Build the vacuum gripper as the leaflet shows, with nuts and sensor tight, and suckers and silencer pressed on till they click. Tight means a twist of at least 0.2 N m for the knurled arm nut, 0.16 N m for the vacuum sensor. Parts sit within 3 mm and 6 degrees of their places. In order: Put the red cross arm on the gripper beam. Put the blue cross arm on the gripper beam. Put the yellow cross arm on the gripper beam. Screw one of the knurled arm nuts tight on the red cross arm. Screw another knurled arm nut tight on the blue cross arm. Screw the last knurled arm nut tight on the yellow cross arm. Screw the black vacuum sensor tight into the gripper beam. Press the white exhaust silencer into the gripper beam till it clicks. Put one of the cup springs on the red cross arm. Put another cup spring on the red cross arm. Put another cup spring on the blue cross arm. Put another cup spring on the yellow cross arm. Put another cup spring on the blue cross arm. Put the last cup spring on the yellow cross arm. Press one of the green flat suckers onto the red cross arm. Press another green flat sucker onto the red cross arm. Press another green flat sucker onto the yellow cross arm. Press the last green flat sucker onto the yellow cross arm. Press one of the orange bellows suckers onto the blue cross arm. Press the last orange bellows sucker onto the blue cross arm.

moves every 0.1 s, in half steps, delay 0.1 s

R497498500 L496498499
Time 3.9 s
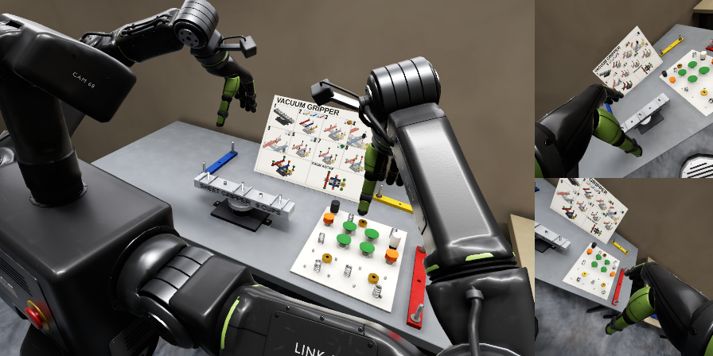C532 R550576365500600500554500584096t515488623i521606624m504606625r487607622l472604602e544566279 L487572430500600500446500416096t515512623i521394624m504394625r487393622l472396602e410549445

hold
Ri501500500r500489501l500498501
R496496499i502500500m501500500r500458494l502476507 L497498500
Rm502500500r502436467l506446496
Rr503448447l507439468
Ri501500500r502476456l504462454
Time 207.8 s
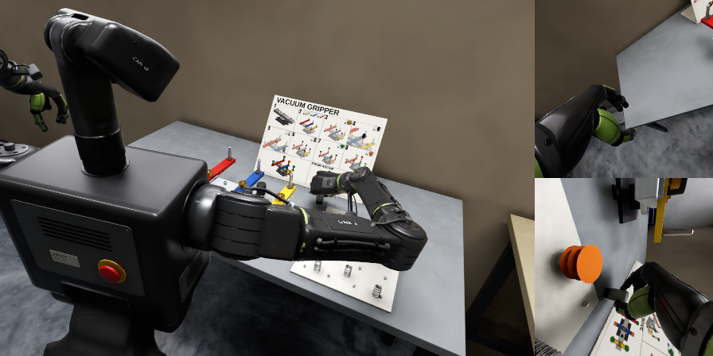C532 R556658480515570570402500520010t516530624i516565625m506545563r490543556l478542551e570610371 L359599466500600500475500403042t515481624i523424625m506424625r490460566l479461559e310585389

hold
hold
R500498500
hold
hold
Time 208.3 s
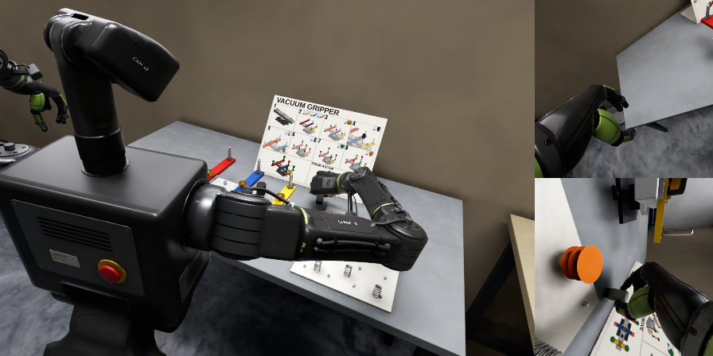C532 R556658479515570569402500520010t516530624i516565625m506545563r490543556l478542551e570610371 L359599466500600500475500403042t515481624i523424625m506424625r490460566l479461559e310585389

Rt500506499i500494499
Rt500501500i500499500
Rt500498500i500502500
Rt500498500
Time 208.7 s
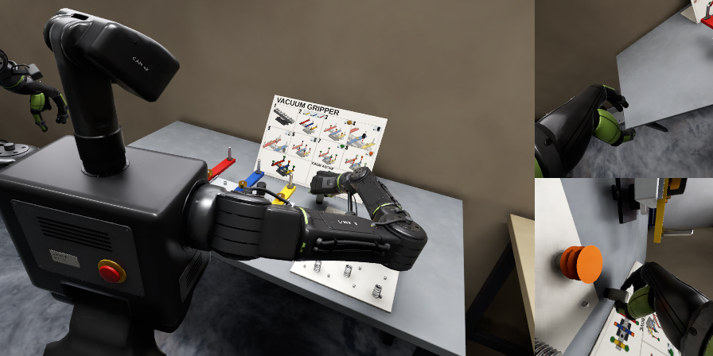C532 R556658480515570569402500520012t516529624i515566625m506545563r490543556l478542551e570610371 L359599466500600500475500403042t515481624i523424625m506424625r490460566l479461559e310585389

Ri500501500
hold
Rt500493500i500506500m500499503r500499502l500499501
Rm500499506r500498506l501498505
Rt500494500i500505500r500499504l500499504
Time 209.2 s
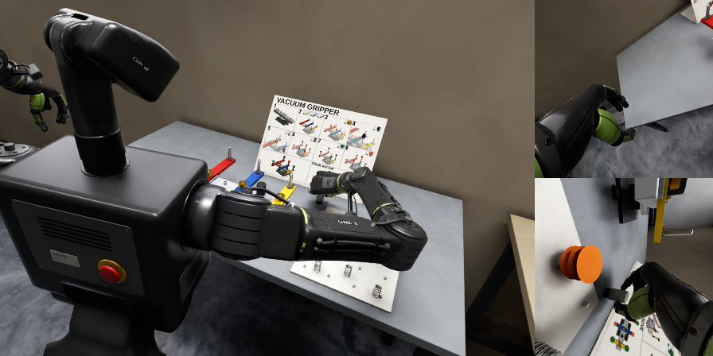C532 R556658480515570569402500520019t515523624i515571625m506544566r490542558l478540552e570610371 L359599466500600500475500403042t515481624i523424625m506424625r490460566l479461559e310585389

Rt500497500m500500506r500497504l501498504
Ri500501500m500500506r500499505l500499504
hold
R500492497499502501500l500501503
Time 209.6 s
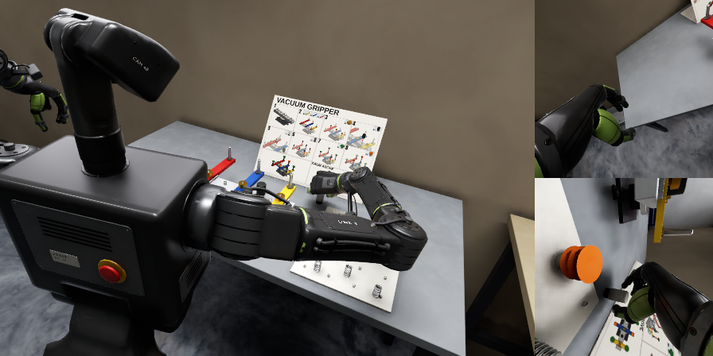C532 R556658480515570569402500520023t515520624i515573625m506543573r490540564l478539558e570610371 L359599466500600500475500403042t515481624i523424625m506424625r490460566l479461559e310585389

R500480497493508504500r500500502l501500502
R500470497488516508500m500500501
R499464499484522512500r500500501
R499466499481524515500
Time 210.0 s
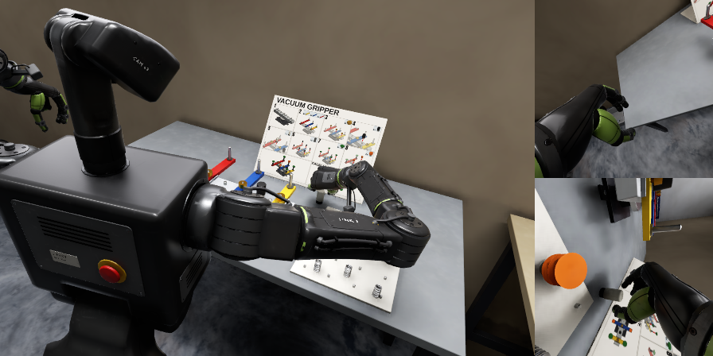C532 R556653479517577562405497531023t515520624i515574625m506543574r490540566l479539560e571606371 L359599466500600500475500403042t515481624i523424625m506424625r490460566l479461559e310585389

R500478503482526516500
R500490503481526515500
R500494503481526515500
R500492503481526515500
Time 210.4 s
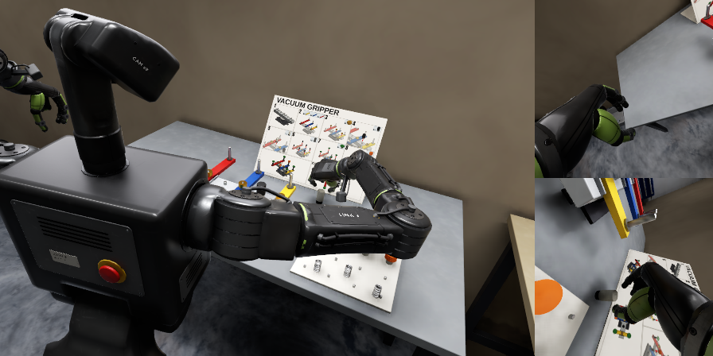C532 R556650479519587546413492549023t515520624i515574625m506543574r490540566l479539560e571603374 L359599466500600500475500403042t515481624i523424625m506424625r490460566l479461559e310585389

R500494503481526515500
R500494503481526515500
R501494504481526515500
R501494504482526516500
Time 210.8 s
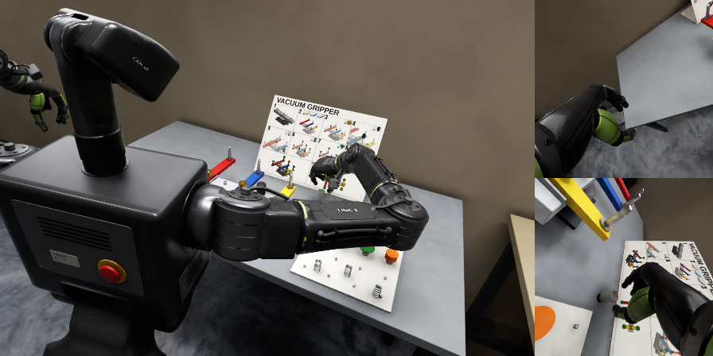C532 R556650480516594530426492566023t515520624i515574625m506543574r490540566l479539560e570601377 L359599466500600500475500403042t515481624i523424625m506424625r490460566l479461559e310585389

R500494503482526516500
R503494503481526515500e496482517
R503494503481526515500
R503492503482526513500
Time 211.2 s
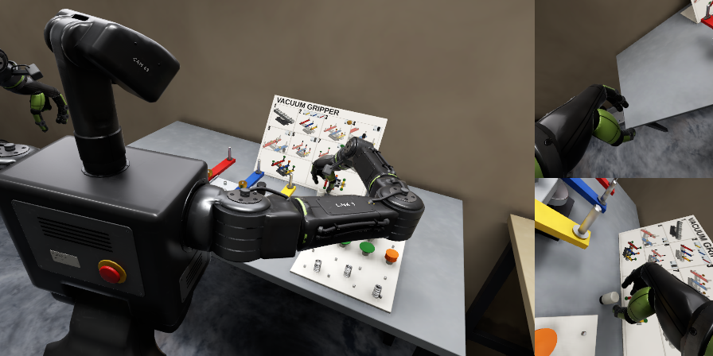C532 R556649480509599514441494581023t515520624i515574625m506543574r490540566l479539560e569598381 L359600466500600500475500403042t515481624i523424625m506424625r490460566l479461559e310585389

R503494503482526513500
R503496503484522512500
R503502500488514508500
R501504499494508505500
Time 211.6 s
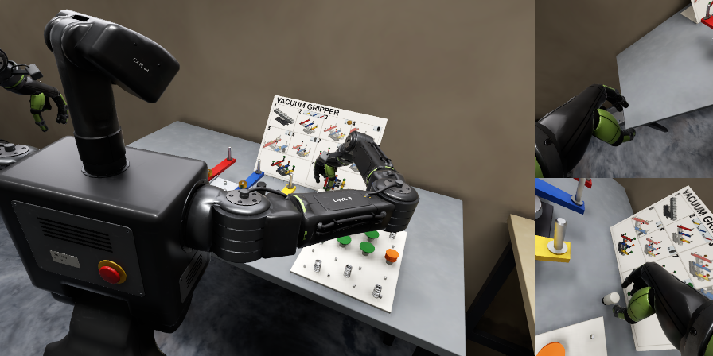C532 R556649481501600501455500589023t515520624i515574625m506543574r490540566l479539560e568597385 L359599466500600500475500403042t515481624i523424625m506424625r490460566l479461559e310585389

hold
hold
hold
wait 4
R499512499
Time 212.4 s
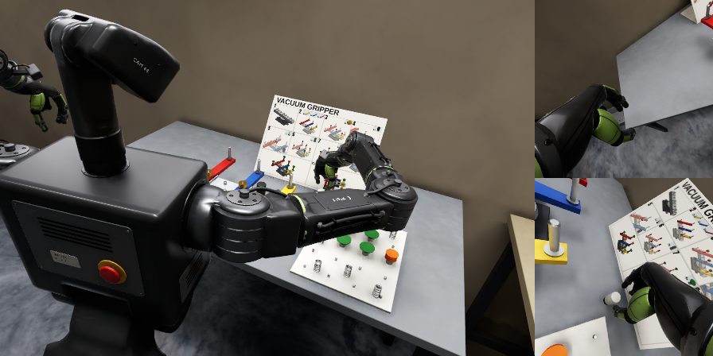C532 R556649481500600500456500590023t515520624i515574625m506543574r490540566l479539560e568598385 L359599466500600500475500403042t515481624i523424625m506424625r490460566l479461559e310585389

R499528499
R497532500
R497526500
R499516499
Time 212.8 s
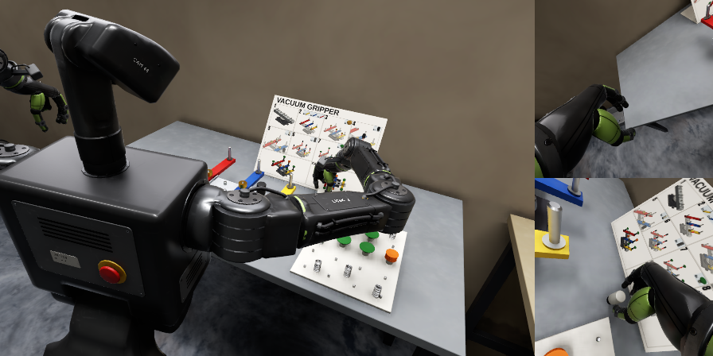C532 R556655481500600500456500590023t515520624i515574625m506543574r490540566l479539560e567600386 L359599466500600500475500403042t515481624i523424625m506424625r490460566l479461559e310585389

R501506499
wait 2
Rt500504500i500496500
Ri500497500
Ri500496500
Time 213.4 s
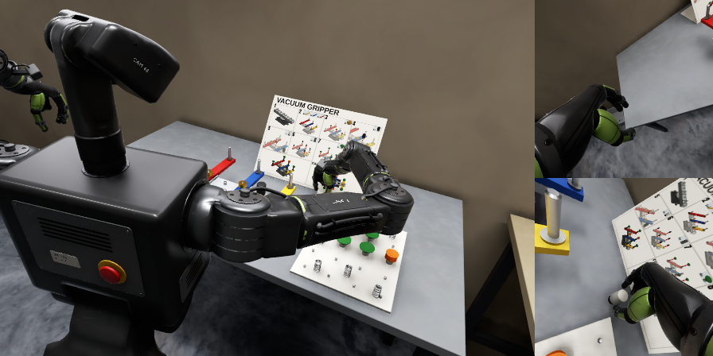C532 R556657481500600500456500590021t515522624i515572625m506543574r490540566l479539560e567601386 L359599466500600500475500403042t515481624i523424625m506424625r490460566l479461559e310585389

R500500497t500503499i500497499
Rt499499500i499500500
R500498497t500503499i500497499m500500499r500500499l500500499
Rt500507499i500493499m500500497r500500497l500500498
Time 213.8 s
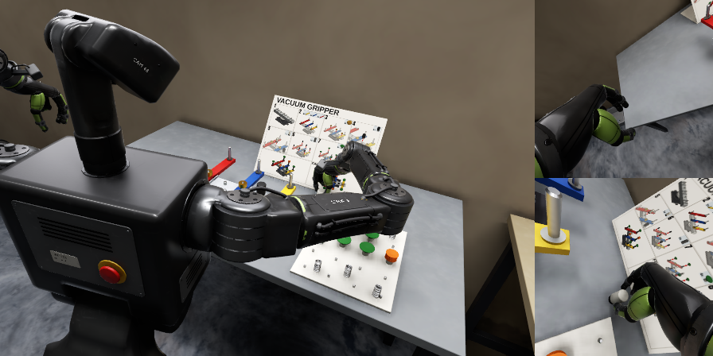C532 R556657481500600500456500590017t515524624i515570625m506543574r490540566l479539559e567601386 L359599466500600500475500403042t515481624i523424625m506424625r490460566l479461559e310585389

Rt500510498i501490498l501500497
Rt500501501i500499501m500500501r500500501l500500501
Rt500498501i500502501
Rt500502500i500497500m500501500r500501500l500501500
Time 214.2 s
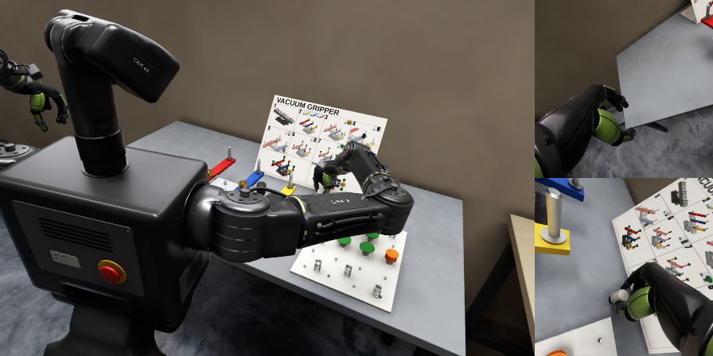C532 R556657481500600500456500590012t515527624i516567625m506543573r490540566l479539559e567601386 L359599466500600500475500403042t515481624i523424625m506424625r490460566l479461559e310585389

Rt501510498i501490498m500500497r500500497l501500497
R499496499i501490497l501500497
R500488497t501510498i501491498m500500497r500500497l501500497
R499476499i501491498m500500497r500500497
R489456497m500500497l500500498
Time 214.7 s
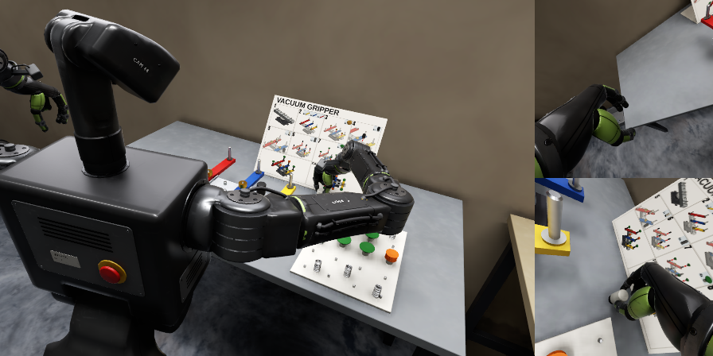C532 R556655481500600500456500590010t515529624i516564625m506543570r490540562l479539556e567600386 L359599466500600500475500403042t515481624i523424625m506424625r490460566l479461559e310585389

R476442495500498500500m500500497r500500497l500500498
R452432489500492500500
R430428485500484500500m500500497r500501497l500501498
R417430483500482500500e500472506
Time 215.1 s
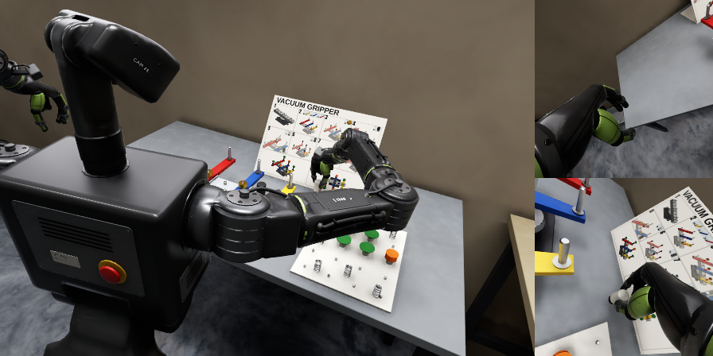C532 R548643480500600501453500588009t515530624i515565625m507543566r491540559l479539553e568595385 L359599466500600500475500403042t515481624i523424625m506424625r490460566l479461559e310585389

R412434483500482500500e496470514
R409440483499482501500m500501498r499501499l500501499e494476517
R406448483499482501500e492480521
R403458483500482500500e489482524
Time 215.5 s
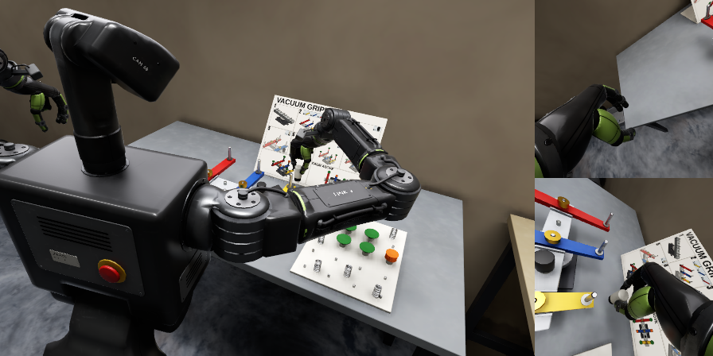C532 R529630476500600500441500581010t515530624i515565625m507544564r490541557l479541552e567590388 L359599466500600500475500403042t515481624i523424625m506424625r490460566l479461559e310585389

R399468481500480500500m500501499r500502499l500501499e484484530
R396476481499480501500
R395484479499480501500
R393488481501480501500
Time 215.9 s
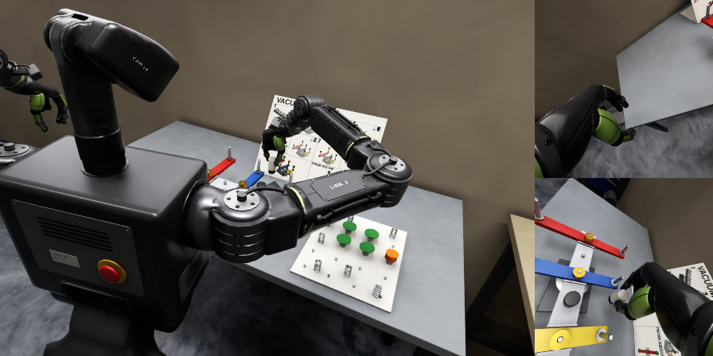C532 R507624473501600500430501571010t515530624i515565625m507545562r490543556l478542551e563587395 L359600466500600500475500403042t515481624i523424625m506424625r490460566l479461559e310585389

R396490481501478501500
R403494483500478500500
R414500483500480500500e467496544
R437506487501488501500e476496530 Le500498497
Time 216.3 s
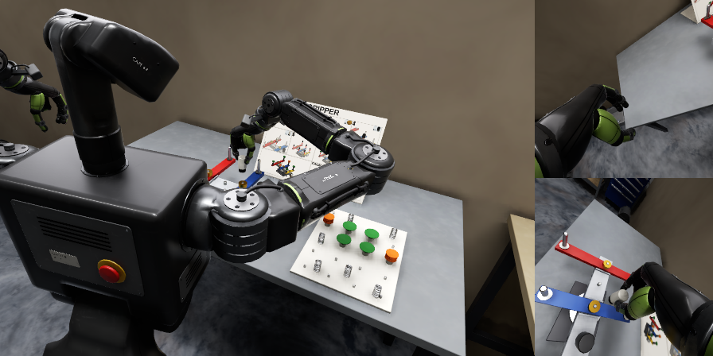C532 R485622469501600500420501559010t515530624i515565625m507545562r490543556l478542551e556587405 L359600466500600500475500403042t515481624i523424625m506424625r490460566l479461559e310584388

R459512491501496501500e485498516
R480522493 Le500510506
R493520495
R501514499
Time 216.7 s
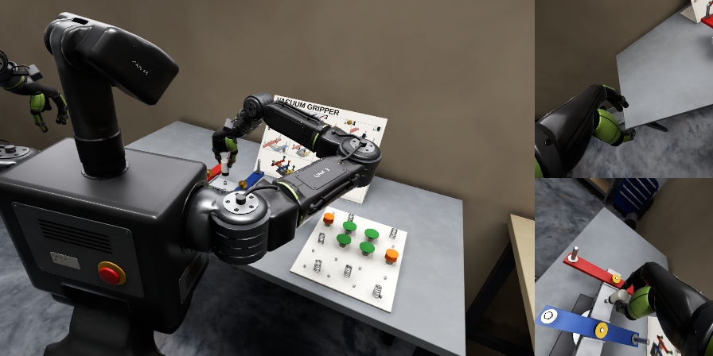C532 R476626468501600501417500556010t515530624i515565625m507545562r490543556l478542551e554587407 L359599466501600500475500403042t515481624i523424625m506424625r490460566l479461559e310585389

R503510497
hold
hold
Rt500511497i502488497m500500501
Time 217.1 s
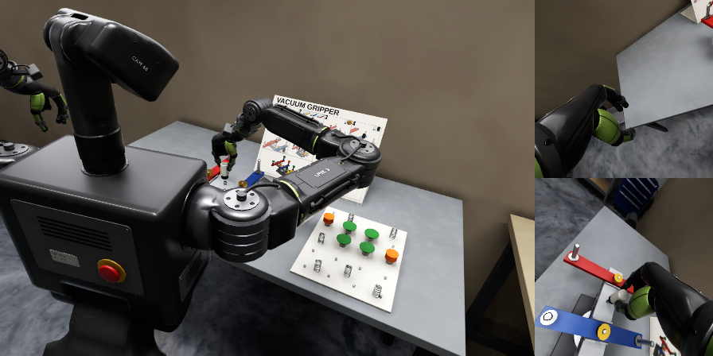C532 R476628468500600500417500557010t515530624i515565625m507545562r490543556l478542551e554587407 L359600466500600500475500403042t515481624i523424625m506424625r490460566l479461559e310585389

R503502497t500515496i502485495
R504506499t500516495i502484495
R503510497t501517495i502483494
R503510497t502517495
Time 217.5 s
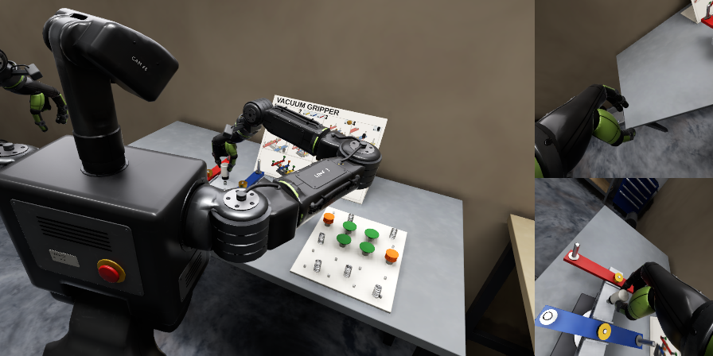C532 R477629468500600501418500557010t514530624i515564625m507545563r490543556l478542551e555588407 L359600466500600500475500403042t515481624i523424625m506424625r490460566l479461559e310585389

R502510496
R500510497
R500510497
R501508499
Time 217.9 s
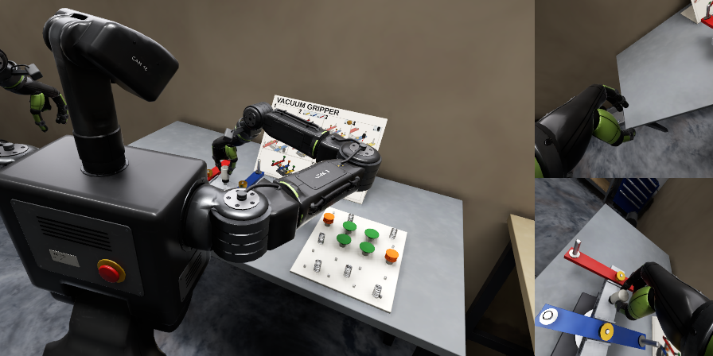C532 R477632468500600500418500557010t514530624i515564625m507545563r490543556l478542551e555590407 L359600466500600500475500403042t515481624i523424625m506424625r490460566l479461559e310585389

R501508499
R501510499
R503510497
R502508496
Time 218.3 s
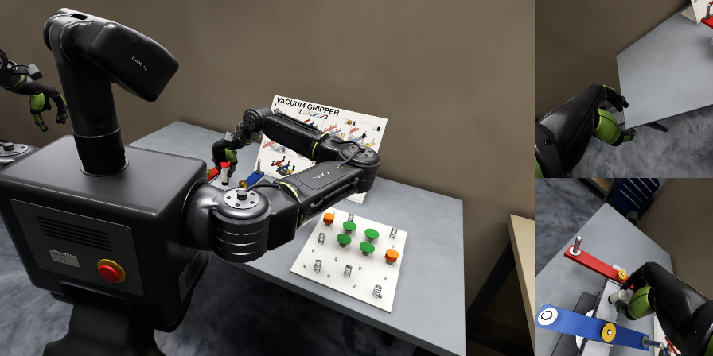C532 R477634468500600501418500557010t514530624i515564625m507545563r490543556l478542551e555591407 L359600466500600500475500403042t515481624i523424625m506424625r490460566l479461559e310585389

R502502496
R500496497
R501492499
hold
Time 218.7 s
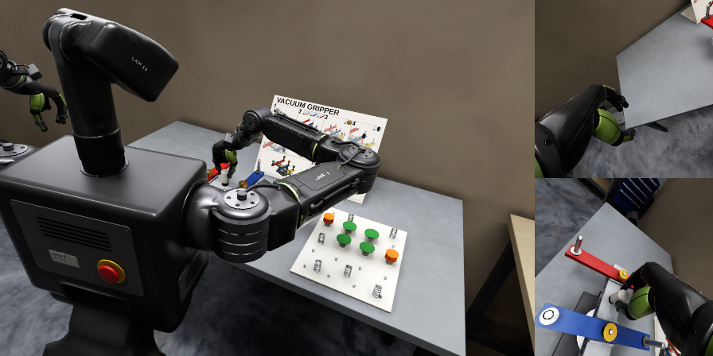C532 R477634468501600500418500557010t515529624i515563625m507545563r490543556l478542551e555591407 L359600466500600500475500403042t515481624i523424625m506424625r490460566l479461559e310585389

R501492499
hold
R501492499
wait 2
R501494499t501513497i502489497
Rt500504499i500497499
Rt500499500i500501500
Rt500497500i500503500
Rt500494500i500505500
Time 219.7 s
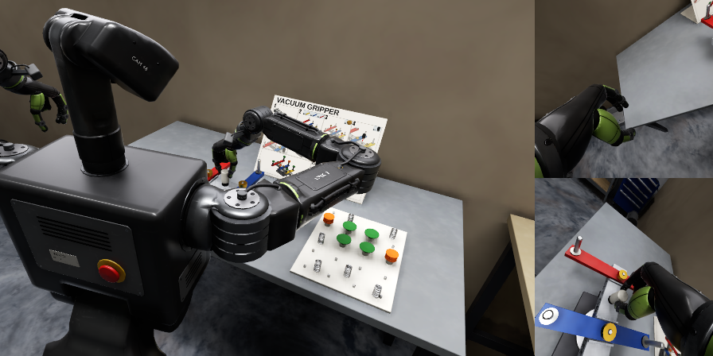C532 R477633468500600501418500557013t515527625i515565625m507545563r490543556l478542551e555591407 L359600466500600500475500403042t515481624i523424625m506424625r490460566l479461559e310585389

Rt500492499i500508500m500501503r500499502l500499501
Rt500494499i500506500m500498507r500498506l501498505
Rt500498500m500498508r500498505l500498504
Rm500498507r500497505l501498504
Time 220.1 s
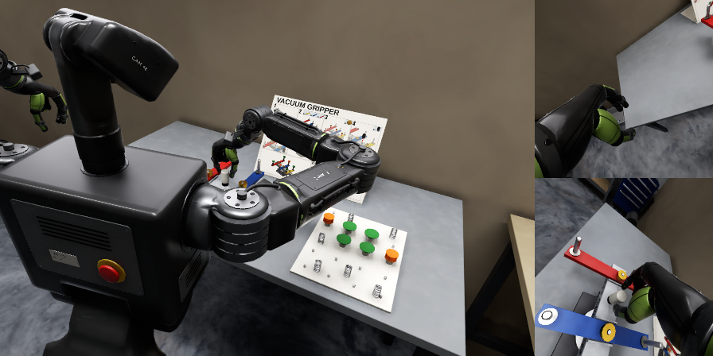C532 R477633468500600501418500557023t515520624i515572625m507544568r490541560l479540554e555590407 L359600466500600500475500403042t515481624i523424625m506424625r490460566l479461559e310585389

R500498497m500500504r500498503l500499505
R500482497m500500503r500499503
R501464499
R501446499
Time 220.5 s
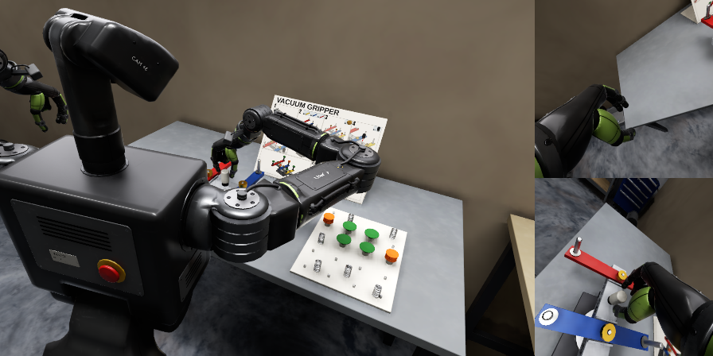C532 R477631468500600501418500557022t515521624i515573625m507543574r490539564l478539559e555589407 L359600466500600500475500403042t515481624i523424625m506424625r490460566l479461559e310585389

R503438497r500501501
R503448497r500501501
R501462499r500501501
R501480499
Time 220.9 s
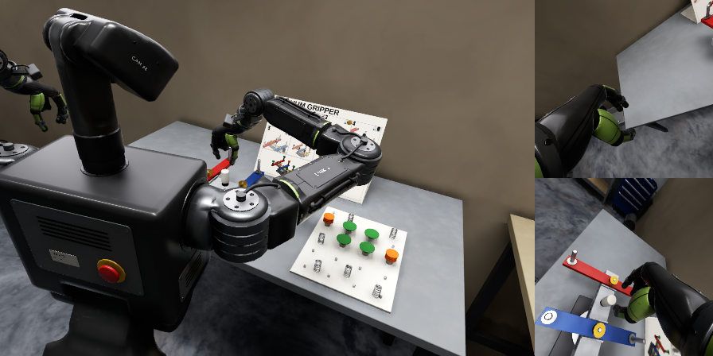C532 R477620468500600501418500557022t515521624i515573625m507543574r490540565l478539559e554585408 L359600466500600500475500403042t515481624i523424625m506424625r490460566l479461559e310585389

Rr500500501
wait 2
Rt500499500i500502501m500500501
Rt500492501i501510502m499501511
Rt500481502i504520502m498515535
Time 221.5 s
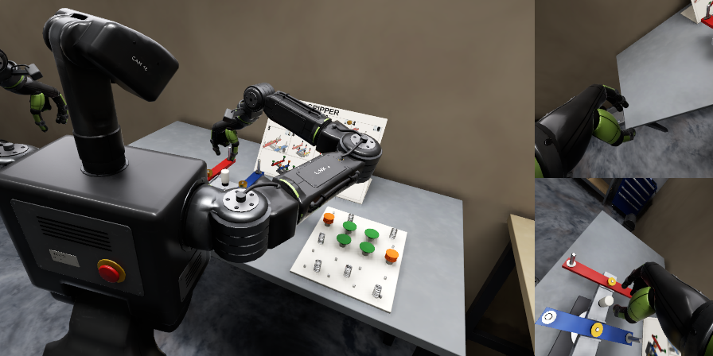C532 R477619468500600501418500557023t515520624i515574626m507543575r490540566l478539559e554584408 L359600466500600500475500403042t515481624i523424625m506424625r490460566l479461559e310585389

Rt500473500i507527499m499537547
Rt500475497i506519498m501558537
Ri505513497m502544517
Rm501527502
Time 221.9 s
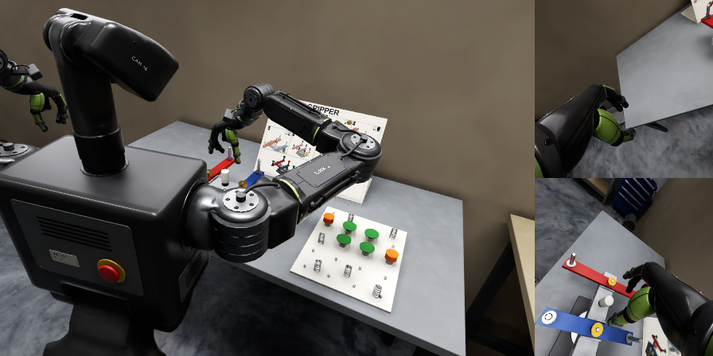C532 R477619468500600501418500557087t515492624i522601626m506588625r490540566l478539559e554584408 L359600466500600500475500403042t515481624i523424625m506424625r490460566l479461559e310585389

Rm500512499
hold
hold
hold
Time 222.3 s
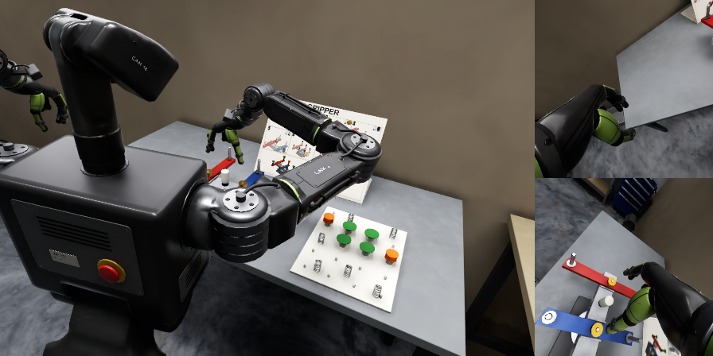C532 R477619468500600501418500557096t515488623i524606624m506606625r490540566l478539559e554584408 L359600466500600500475500403042t515481624i523424625m506424625r490460566l479461559e310585389

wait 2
R505498493t500502501i500498501m500497500
R522500480500506500500
R544502462500514500500t500506501i500496501m500494500
R565504446500520500500t501501501m500498501
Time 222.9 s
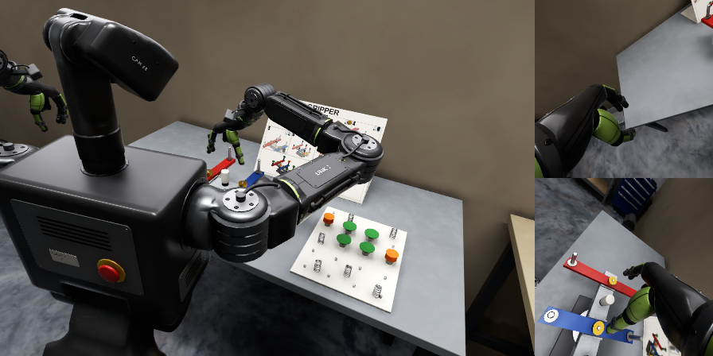C532 R480619466501600500419500559096t515489623i524604625m506604625r490540566l478539559e558585403 L359600466501600500475500403042t515481624i523424625m506424625r490460566l479461559e310585389

R578506434500524500500t501507502i500495501m500495501r500500499l501500499
R581508429499528501500t500505501i500495500m500495500r499500500l501500500e556498398
R581508429500528500500t500510500i500490500m500490500 Le500500500
R580510430500526500500t500501500i500500499m500501500
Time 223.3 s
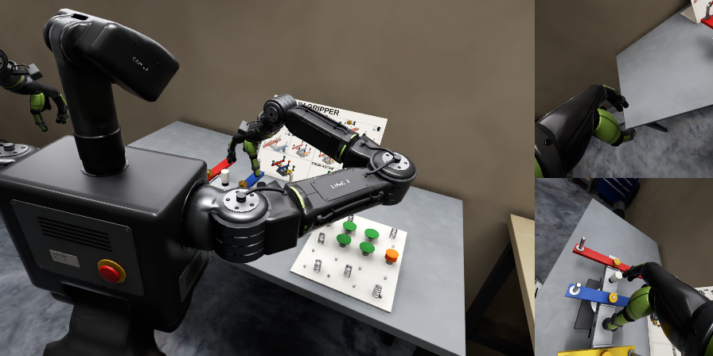C532 R496621452500600501432500573086t515497625i524597626m506598626r490540566l479539559e570585382 L359600466500600500475500403042t515481624i523424625m506424625r490460566l479461559e310586389

R581514432500526500500t500500499i500498500m500497500
R581520432497526500500t500502500i500496500m500496500r501500500
R580520433497526500500t500508499i500495500m500490499
R578524434499526499500t500509500i500496500m500495500
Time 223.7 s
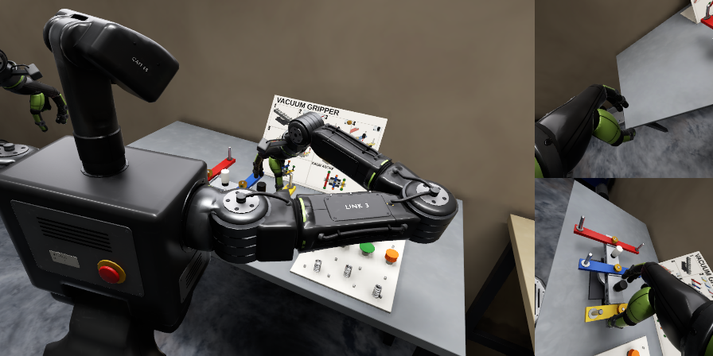C532 R513624437500600501448500585077t515500625i524592626m506592626r490540566l479539559e574588356 L359599465500600500475500403042t515481624i523424625m506424625r490460566l479461559e310585389

R578526434500526500500t500507500i500496500m500495500
R577528436500526500500i500496500m500495500
R577528436499526499500t500503500i500496500
R578528437499526499500i500496500m500495500
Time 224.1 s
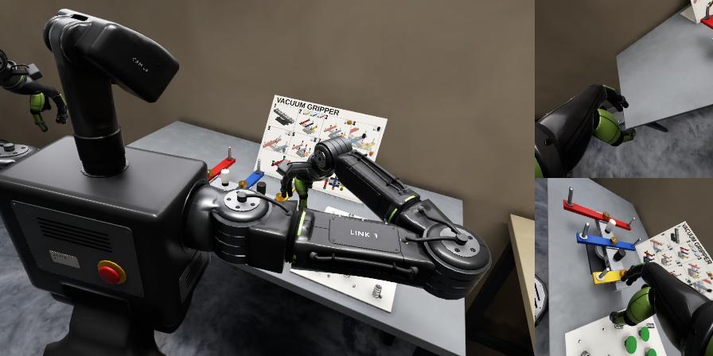C532 R530630423500600501466499594063t515508625i524587626m506585625r491540566l479539559e570589329 L359599465500600500475500403042t515481624i523424625m506424625r490460566l479461559e310585389

R578526437500526500500t500502500i500496500m500495500
R578528434499526501500t500503500i500496500m500495500e451498404
R580530436499526501500t500503500i500496500m500495500e449502417
R579530439499526499500t500503500i500495500m500496500e450502427
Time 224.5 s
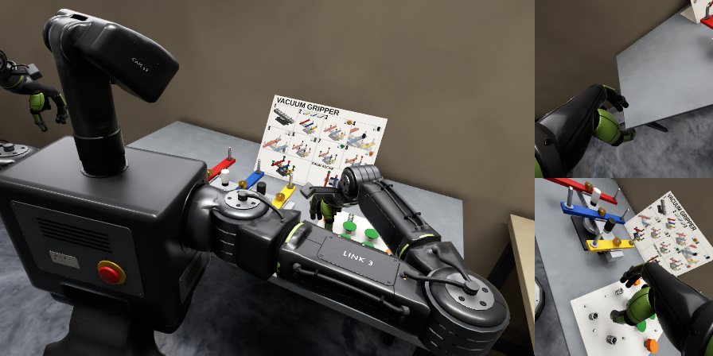C532 R547637409500600500485500599055t515511625i524582626m506579625r491540566l479539559e560588309 L359599465501600500475500403042t515481624i523424625m506424625r490460566l479461559e310585389

R579530439499526499500t500509500i500495500m500495500
R578530437499526499500t500504500i500495500
R578530437500528500500t500509500i500495500m500495500
R574528441500528500500t500504500i500495500e462502464
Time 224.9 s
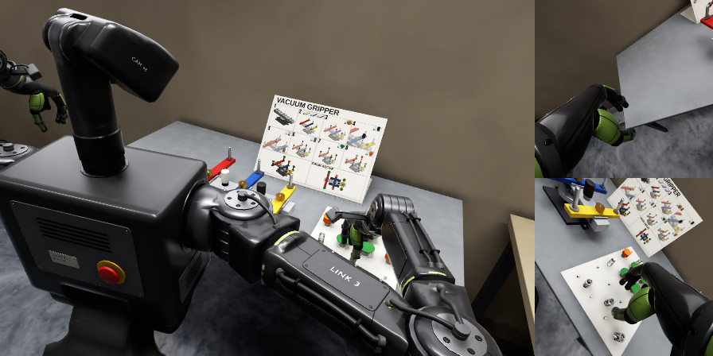C532 R564643395500600500505500600043t515517625i524576626m506574625r491540566l479539559e549587297 L359599465500600500475500403042t515481624i523424625m506424625r490460566l479461559e310585389

R566528448499526499500t500505500i500495500e470506473
R548528464499516499500t500503499m500498499
R528526480t500508498i500495499m500496499r499500498l500500498
R512516495t500501500i500499500m501500500r499500500l500500501
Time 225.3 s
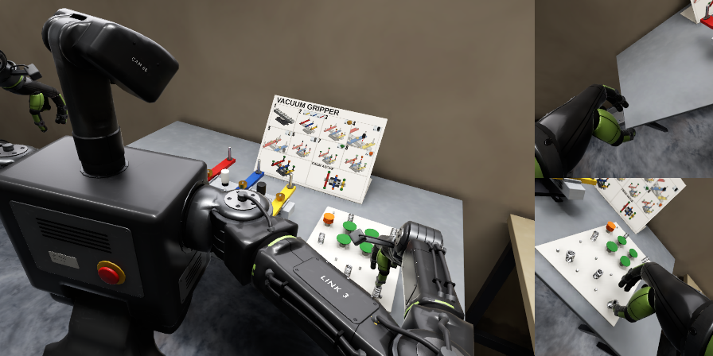C532 R576650385500600500520500598032t515523624i523571626m506570625r491540566l479539559e545588293 L359599465500600500475500403042t515481624i523424625m506424625r490460566l479461559e310585389

Rl500500501
Rm500502501r500500501l500500501
R499498501
hold
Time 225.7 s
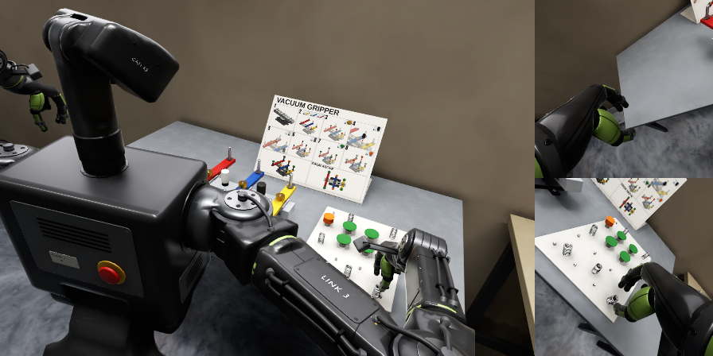C532 R577651384501600500520500598031t515524625i524570626m506570625r490540566l479539560e545588293 L359599465500600500475500403042t515481624i523424625m506424625r490460566l479461559e310585389

hold
R501500504
R501500507
hold
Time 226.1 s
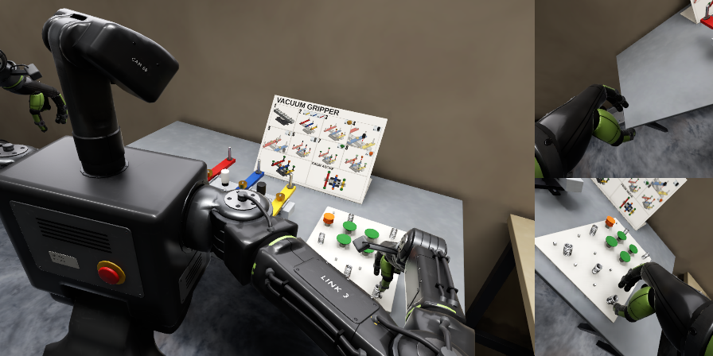C532 R577651385501600500520500598032t515524625i524570626m506571625r490540566l479539560e546588293 L359599465500600500475500403042t515481624i523424625m506424625r490460566l479461559e310585389

hold
hold
R497514497
R495528494
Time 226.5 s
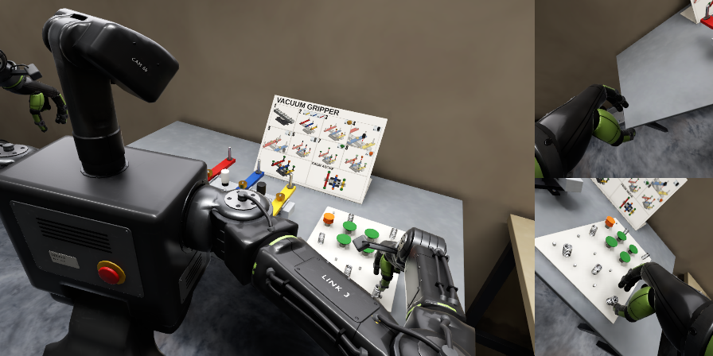C532 R577652384501600500520500598032t515524625i524570626m506571625r490540566l479539560e545588293 L359599465500600500475500403042t515481624i523424625m506424625r490460566l479461559e310585389

R496532496
R500528500
R501518501
R500510503
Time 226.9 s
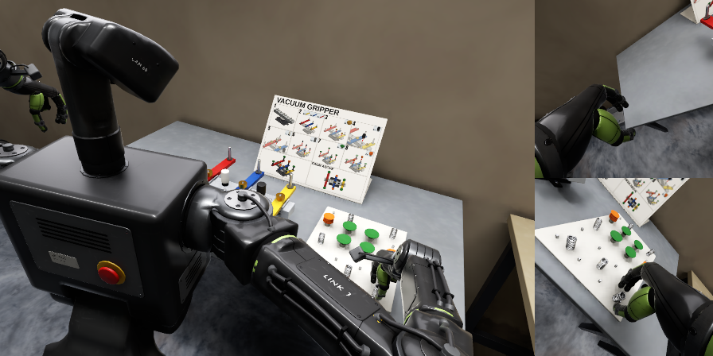C532 R576658384501600500520500598032t515524625i524570626m506571625r490540566l479539560e546589294 L359599465500600500475500403042t515481624i523424625m506424625r490460566l479461559e310585389

hold
hold
Rt500504500i500496500m500495500
Rt500506499i500497499m500498499r500500499
R501498501t500504500i500497500m500496500r500501500
